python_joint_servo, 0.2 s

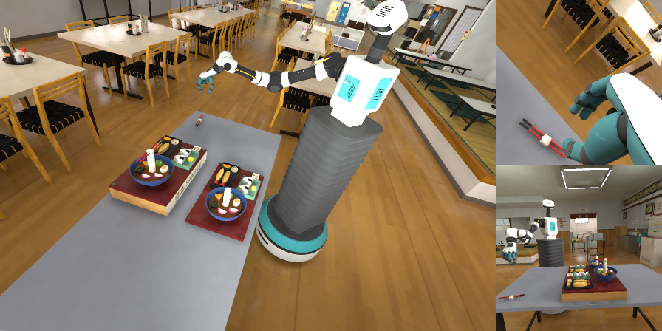R joints 38 42 64 28 -71 10, 542 -607 1006, 0 0 -100, 89 -46 0, 32, tips 15 23 124, 24 70 125, 6 71 125, -10 40 66, -21 39 60. Torso joints 414. Base. Camera 1076 657 1602, -47 -61 -64, -86 49 17
arm.servo_j([0.665, 0.738, 1.125, 0.481, -1.239, 0.172])
arm.gripper.move(0.032)
arm.move_thumb(0.015, 0.023, 0.124)
arm.move_index(0.024, 0.070, 0.125)
arm.move_middle(0.006, 0.071, 0.125)
arm.move_ring(-0.010, 0.040, 0.066)
arm.move_little(-0.021, 0.039, 0.060)
torso.move(0.414)
base.move(0.000, 0.000, 0.000)

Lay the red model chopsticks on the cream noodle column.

arm.servo_j([0.660, 0.746, 1.137, 0.489, -1.237, 0.178])
arm.move_index(0.024, 0.069, 0.125)
arm.move_ring(-0.010, 0.040, 0.065)
arm.move_little(-0.021, 0.039, 0.059)
torso.move(0.389)
base.move(0.000, 0.000, -0.001)
